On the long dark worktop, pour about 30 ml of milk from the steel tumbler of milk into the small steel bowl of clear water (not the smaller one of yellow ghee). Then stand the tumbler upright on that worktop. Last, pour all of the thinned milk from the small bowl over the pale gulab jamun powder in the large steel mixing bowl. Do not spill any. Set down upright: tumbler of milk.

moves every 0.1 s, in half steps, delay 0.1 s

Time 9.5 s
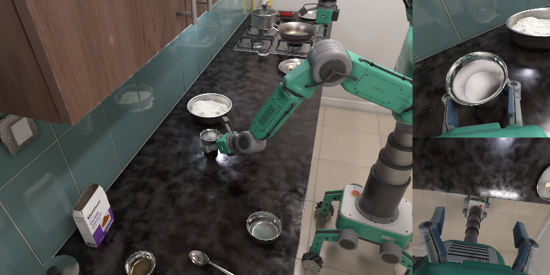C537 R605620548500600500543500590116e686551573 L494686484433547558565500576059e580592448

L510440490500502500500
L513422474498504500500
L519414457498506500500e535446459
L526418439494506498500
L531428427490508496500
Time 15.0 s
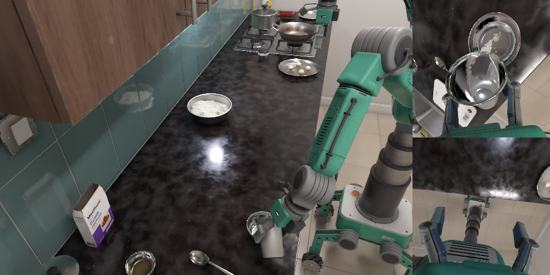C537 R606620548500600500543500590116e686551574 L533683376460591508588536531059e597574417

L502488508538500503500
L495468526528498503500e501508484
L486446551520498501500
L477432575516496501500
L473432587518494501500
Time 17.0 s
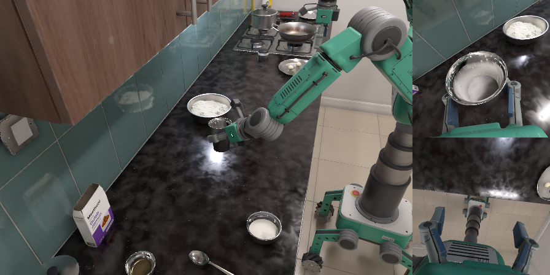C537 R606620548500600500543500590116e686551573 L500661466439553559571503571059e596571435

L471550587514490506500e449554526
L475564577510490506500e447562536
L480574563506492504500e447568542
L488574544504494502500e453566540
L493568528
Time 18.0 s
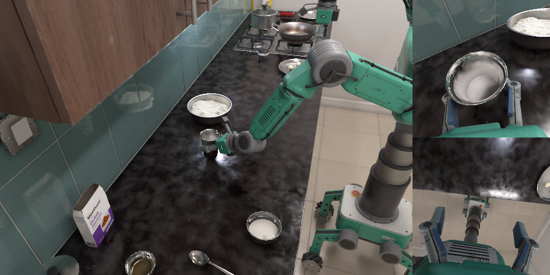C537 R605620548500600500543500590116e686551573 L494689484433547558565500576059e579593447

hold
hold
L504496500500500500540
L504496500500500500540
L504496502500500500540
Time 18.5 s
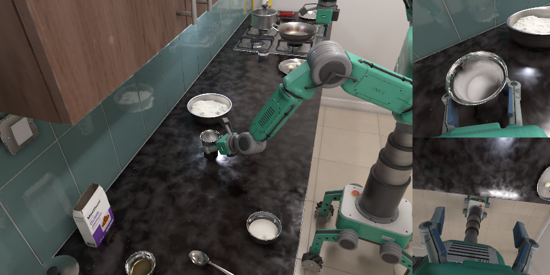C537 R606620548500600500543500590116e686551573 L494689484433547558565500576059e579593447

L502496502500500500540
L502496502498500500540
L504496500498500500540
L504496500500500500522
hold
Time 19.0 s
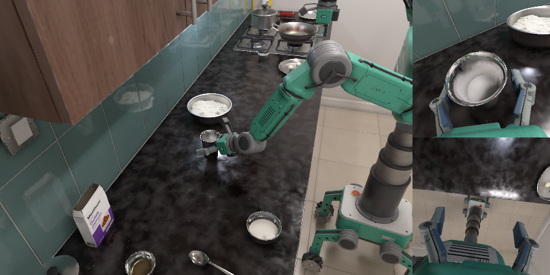C537 R606620548500600500543500590116e686551573 L494689484433547558565500576116e579593447

hold
hold
hold
hold
L512488496
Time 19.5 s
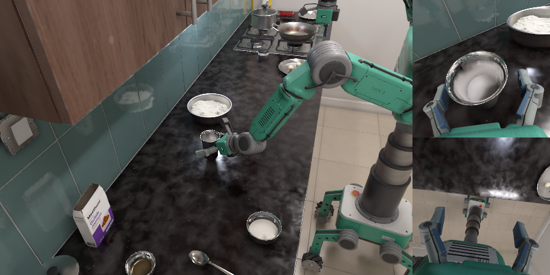C537 R606620548500600500543500590116e686551573 L494689484433547558565500576116e579594447

L522480485
L541466465500500502500
L558458446e527454467
L571452425500496500500e537444457
L577456409500492500500e542444449
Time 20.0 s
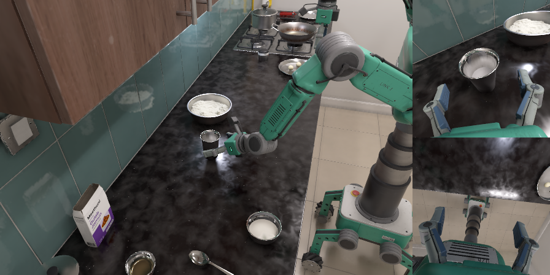C537 R606620548501600500543500590116e686551573 L504682473432547557564500577116e585583440

L577464397500490500500e540452443
L574474391500488500500e538462441
L572482389500486500500e536472441
L572490387500484500500e532480441
L570496385500484500500e528488441
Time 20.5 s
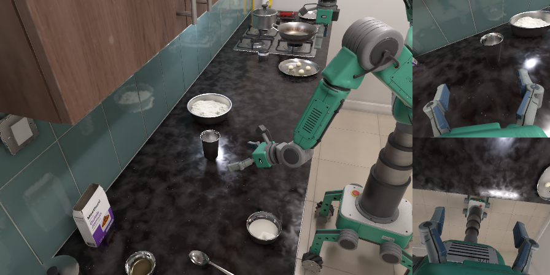C537 R606620548501600500543500590116e686551573 L523676445426547548555500584116e596572425

L568500384500486500500e526494441
L568506382500486500500e522502441
L566508382500486500500
L564512384500486500500
L562514384500486500500
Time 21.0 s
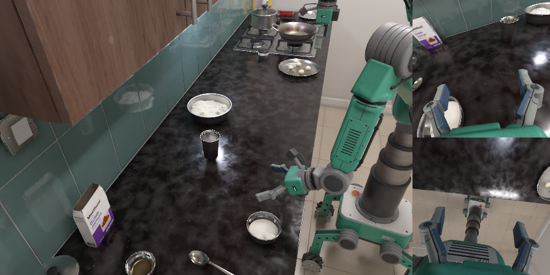C537 R606620548500600500543500590116e686551573 L540678415420546539544500590116e603571410

L560518384500488500500e491528466
L556520390498490500500e479536477
L545522406498492500500e483538469
L531520425500494500500
L514516449500496500500
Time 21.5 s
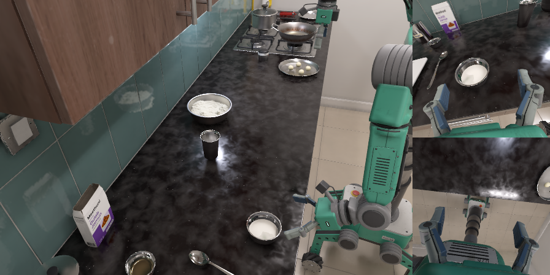C537 R606620548500600500543500590116e686551574 L552684387418547532536500593116e602579401

L501514474
L498506492
hold
hold
hold
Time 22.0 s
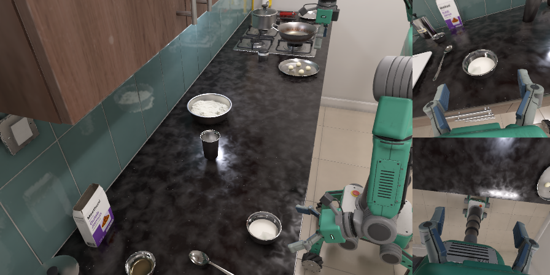C537 R606620548500600500543500590116e686551574 L552686385417547532536500593116e601581398

L494500504
L484506509
L468516513
L457522518
L451528520
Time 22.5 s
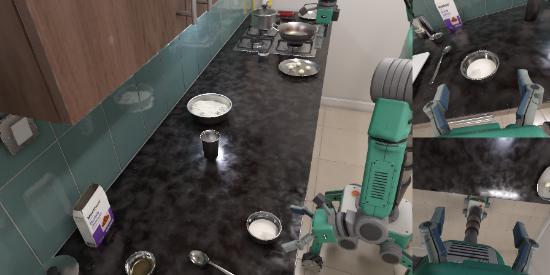C537 R606620548500600500543500590116e686551574 L545690387417547532536500593116e600584398

L451526520500498498500
L457522520
L465516515e482526501
L478512511
L486506506
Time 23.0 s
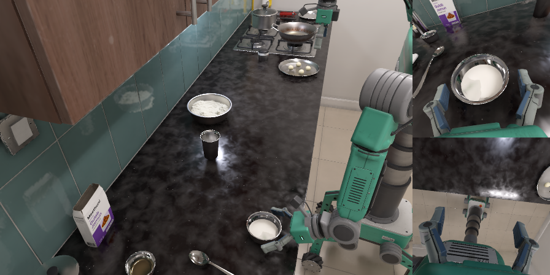C537 R605620548500600500543500590116e686551574 L534696391418547531535500594116e596590397

hold
hold
hold
L502494502500500502460
L502496502500500502460
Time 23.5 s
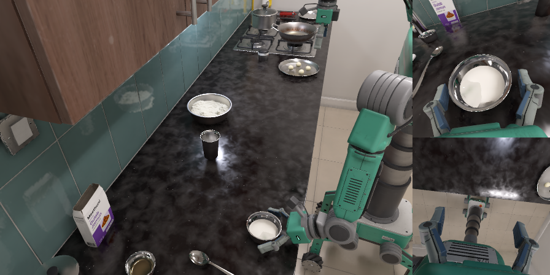C537 R606620548500600500543500590116e686551574 L533697392417547531535500594116e595590397

L502496502500500500460
hold
hold
L504496500500500500460
L504496500500500500460
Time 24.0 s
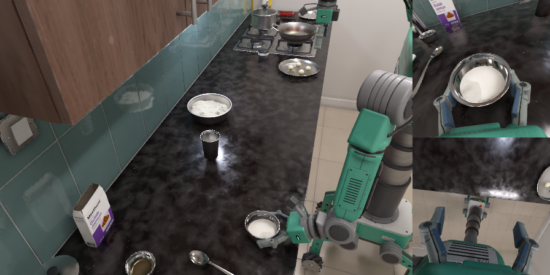C537 R606620548500600500543500590116e686551574 L533697392418547531535500594088e595590397

L504496500500500500490
L502496502500500502490
L502496502500500502490
hold
hold
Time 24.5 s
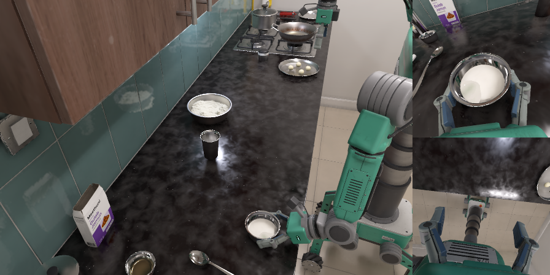C537 R606620548500600500543500590116e686551574 L533697392417547531535500594088e595590397

hold
hold
hold
hold
hold
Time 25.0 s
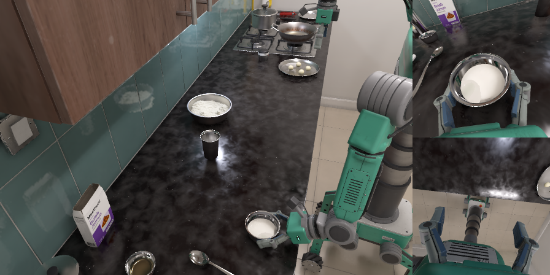C537 R606620548500600500543500590116e686551574 L533697392417547531535500594088e595590397

hold
hold
hold
hold
hold
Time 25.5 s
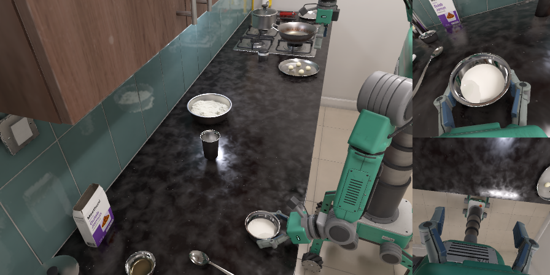C537 R606620548500600500543500590116e686551574 L533697392417547531535500594088e595590397

hold
hold
L502486502
L502474504498502498500
L500458512
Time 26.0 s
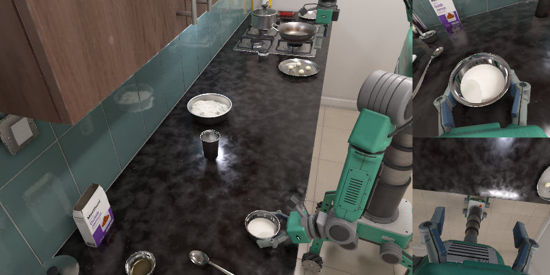C537 R605620548501600500543500590116e686551574 L533695392418547531535500593088e596589398

L497444524500504500500
L492434546500504502500
L486430567500506500500e510450552
L483434585500508500500e506454560
L479442595500510500500
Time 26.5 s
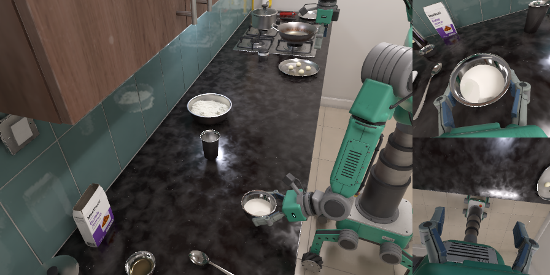C537 R606620548500600500543500590116e686551574 L530680405419548535540500592088e599576410

L477452599500510500500
L475458601500510502500
L478464603500510502500
L478468605500510500500e496486556
L478472605500510500500e492490558
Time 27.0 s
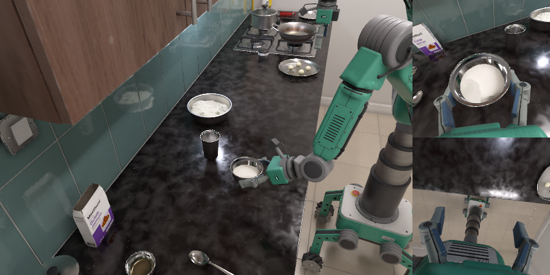C537 R606620548500600500543500590116e686551574 L523671431422548541547501588088e600568425

L476474605500510500500e492494556
L476478607500510500500e492500554
L476482607500510500500e490504556
L478484607500510502500
L478484607500510502500
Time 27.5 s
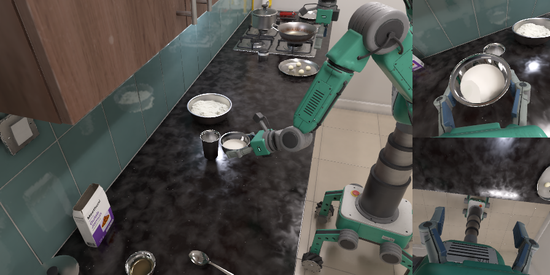C537 R605620548500600500543500590116e686551573 L516667459426548548555501584088e599567440

L478488607498508500500
L476490607496508500500
L476494607496510500500
L476496607496510500500
L478500605496508500500
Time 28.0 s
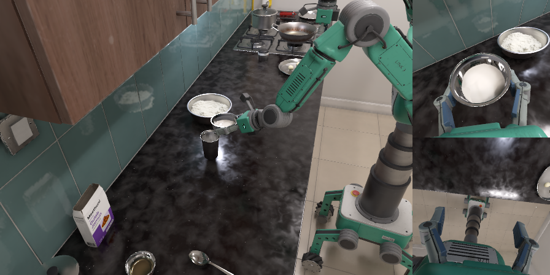C537 R606620548500600500543500590116e686551573 L509666487431550552562503579088e597570456

L478502605494508500500e488528566
L478504605494508500500
L478506605494508500500
L478510605494506500500
L477512601494506502500
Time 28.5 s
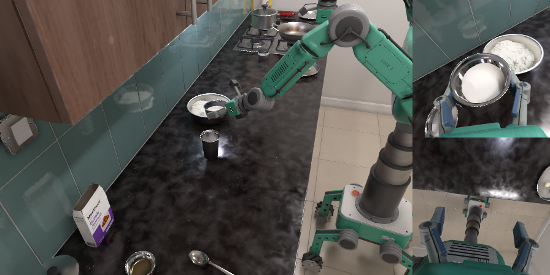C537 R606620548500600500543500590116e686551573 L502669517435553554567507574088e595577471

L479514593494506502500
L481514579496506502500
L486514563496504500500
L490512548
L495506530498502502500
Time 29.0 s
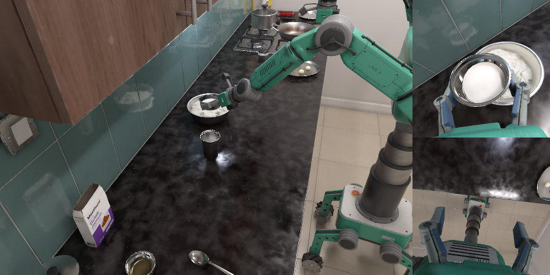C537 R605620548500600500543500590116e686551573 L497674535437555554570510571088e591587479

L499502518
L500496508
hold
L504496500
hold
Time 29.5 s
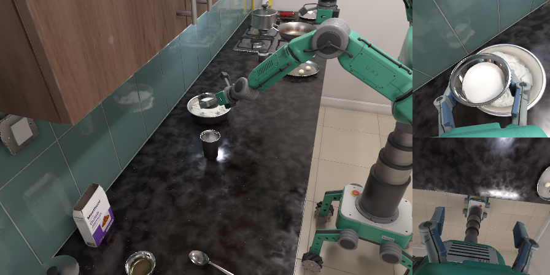C537 R605620548500600500543500590116e686551573 L496674536437555555570510570088e591589481

L504496500
hold
hold
hold
hold
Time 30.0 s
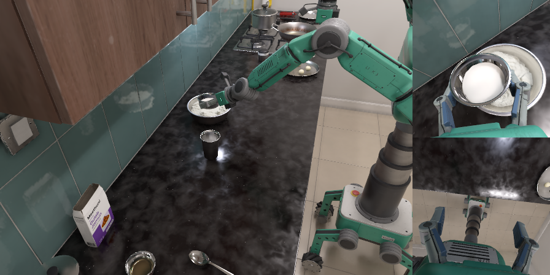C537 R605620548500600500543500590116e686551573 L496674536437555555570511570088e591589481

hold
hold
hold
hold
hold
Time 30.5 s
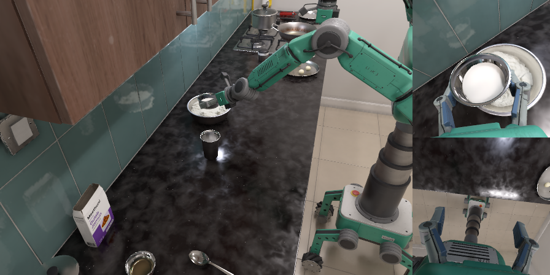C537 R606620548500600500543500590116e686551573 L496674536437555555570511570088e591589481

hold
hold
L504496500498500500500
L504496500496502500500
L502494500492504500500
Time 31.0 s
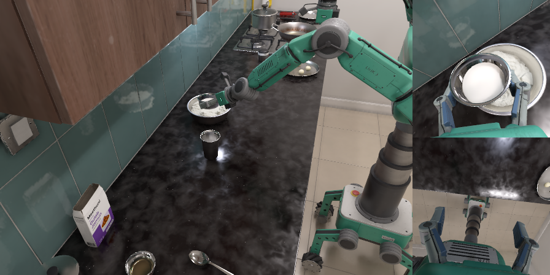C537 R606620548500600500543500590116e686551573 L496674536437556554571512570088e591589480

L500496500482510501500
L500498502476516501500
L496496500476516503500
L494488496480514507500
L494484492484512507500
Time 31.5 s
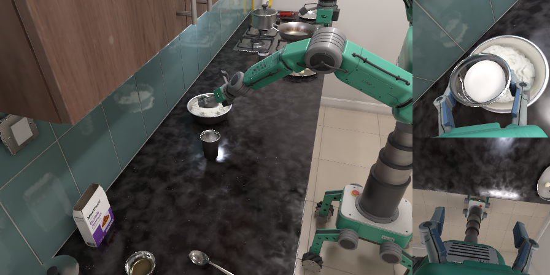C537 R605620548500600500543500590116e686551573 L494674536442564550577525559088e580595459

L500490500482516505500
L498492504476520505500
L496494504474522507500
L496494506476524509500
L496492506478524509500
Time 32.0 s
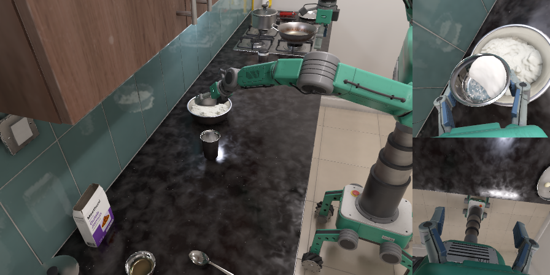C537 R605620548500600500543500590116e686550573 L492673536446571546584539538088e575604452

L496490506478524509500
L496492508478524511500
L494492510480524513500
L496492510480524513500
L496490508480524513500
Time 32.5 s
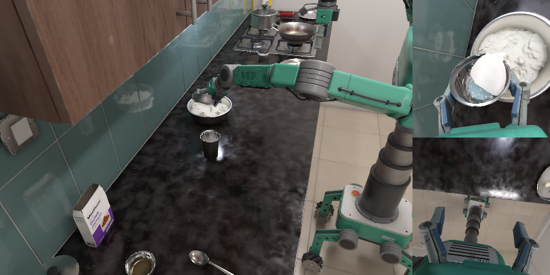C537 R605620548500600500543500590116e686550573 L490672538450575543585552508088e574609454

L498490510482526513500
L498490512482526515500
L498490510482524515500
L500492512485524517500
L500492512485526517500
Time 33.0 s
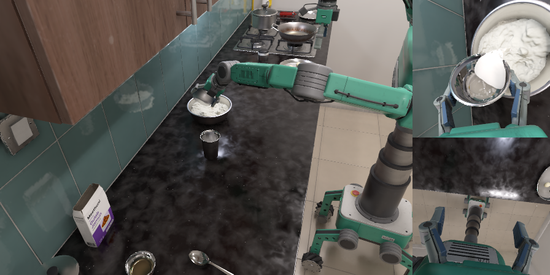C537 R606620548500600500543500590116e686550573 L489671541450575543576562481088e573612457

L502492512485526517500
L502490512487524518500
L504490512487524518500
L504490512487524520500
L506492512487524522500
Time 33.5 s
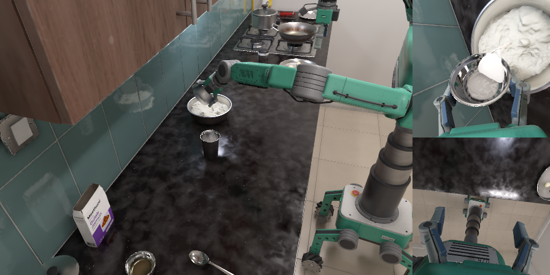C537 R606620548500600500543500590116e686550573 L488669544447572545558569457088e573613458

L508492512487526524500
L510490512487526524500
L510490512489526526500
L514492512489524528500
L514492510489522532500
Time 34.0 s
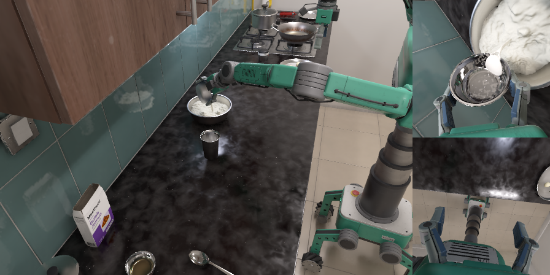C537 R605620548500600500543500590116e686550573 L490669547442565550532574440088e574610456

L516490509491522534500
L518492507491520532500
L520496505493518530500
L520496505493516530500
L518498503495514530500
